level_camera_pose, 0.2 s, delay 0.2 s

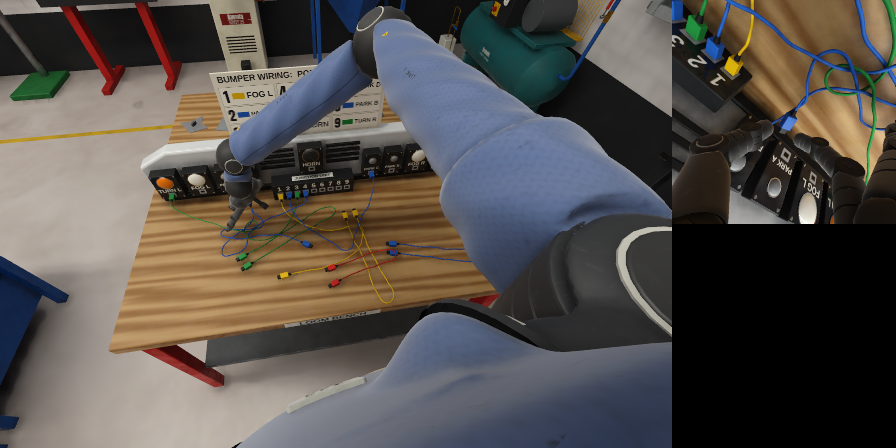R -315 802 720, -19 82 54, -60 34 -72, 79, tips 0 -26 177, 15 126 155, -15 24 178. Base. Head -30 53. Camera 1751, 0 80 60, 100 0 0
R421700430481582554440534428079t500500500i500500500m500500500 B500500500 E500500

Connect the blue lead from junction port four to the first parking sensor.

R420707431482581556440537428079
